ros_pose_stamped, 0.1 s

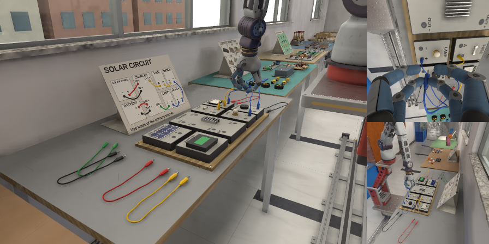R 493 -268 164, 7 -19 -98, 100 -4 8, 22, tips 18 -20 130, 18 18 128, -18 7 143, -18 -15 146. Base. Camera 128 772 451, 51 -78 -37, -84 -54 -1
pose: {position: {x: 0.4932, y: -0.2678, z: 0.1636}, orientation: {x: 0.718, y: 0.688, z: -0.039, w: 0.092}}
gripper: {position: 0.0220}
thumb: {thumb_x: 0.0184, thumb_y: -0.0198, thumb_z: 0.1305}
index: {index_x: 0.0184, index_y: 0.0182, index_z: 0.1279}
middle: {middle_x: -0.0184, middle_y: 0.0067, middle_z: 0.1431}
ring: {ring_x: -0.0184, ring_y: -0.0154, ring_z: 0.1465}
base: {forward: 0.0000, left: 0.0000, turn_left: 0.000}

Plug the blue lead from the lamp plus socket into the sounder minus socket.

pose: {position: {x: 0.4863, y: -0.3026, z: 0.1446}, orientation: {x: 0.699, y: 0.699, z: -0.117, w: 0.095}}
gripper: {position: 0.0221}
thumb: {thumb_x: 0.0184, thumb_y: -0.0205, thumb_z: 0.1303}
index: {index_x: 0.0184, index_y: 0.0174, index_z: 0.1279}
middle: {middle_x: -0.0184, middle_y: -0.0051, middle_z: 0.1374}
ring: {ring_x: -0.0184, ring_y: -0.0028, ring_z: 0.1415}
